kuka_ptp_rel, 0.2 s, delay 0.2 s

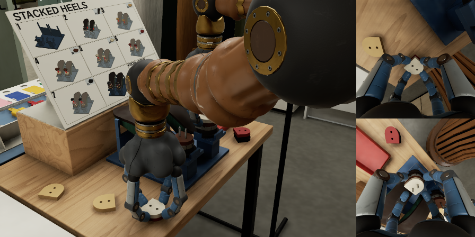R joints 12 -16 -5 102 -1 -87 -92, 411 -268 129, 0 0 -100, 9 100 0, 62, tips 0 -41 179, 41 0 179, 0 41 179, -42 0 179. L joints -29 -3 -7 75 0 -73 121, 406 1 26, 0 0 -100, -9 -100 0, 41, tips 0 30 179, 31 0 178, 0 -31 179, -30 0 179. Torso joints 802. Camera 59 504 529, 45 -78 -44, -87 -49 -1

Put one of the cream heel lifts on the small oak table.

R: GRIP(47.5)
R: SET_thumb({thumb_x 0.0, thumb_y 3.8, thumb_z 0.0})
R: SET_index({index_x -3.2, index_y 0.0, index_z 0.1})
R: SET_middle({middle_x 0.0, middle_y -3.5, middle_z 0.1})
R: SET_ring({ring_x 3.2, ring_y 0.0, ring_z 0.1})
L: GRIP(44.4)
L: SET_thumb({thumb_x 0.0, thumb_y 2.2, thumb_z 0.2})
L: SET_index({index_x 2.3, index_y 0.1, index_z 0.1})
L: SET_middle({middle_x 0.0, middle_y -2.1, middle_z 0.0})
L: SET_ring({ring_x -3.5, ring_y 0.0, ring_z 0.2})
